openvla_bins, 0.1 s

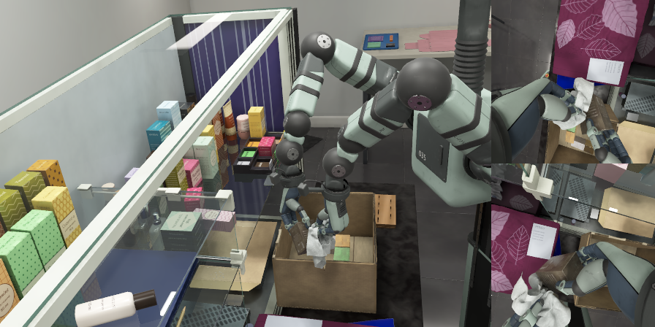R 144 169 1269, 47 83 -30, -41 50 76, 46, tips 13 12 105, 17 72 107, 3 70 106, -11 70 102. L 176 161 1208, -43 45 78, -57 -81 15, 0, tips 9 -37 103, 18 -41 105, 3 -43 108, -10 -38 102. Base. Camera 1093, -11 -88 -46

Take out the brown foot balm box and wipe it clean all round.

128 128 128 128 128 128 98 128 128 128 128 128 128 128 128 128 128 128 128 127 129 130 128 130 128 0 128 128 128 128 128 128 128 128 128 128 128 128 128 128 128
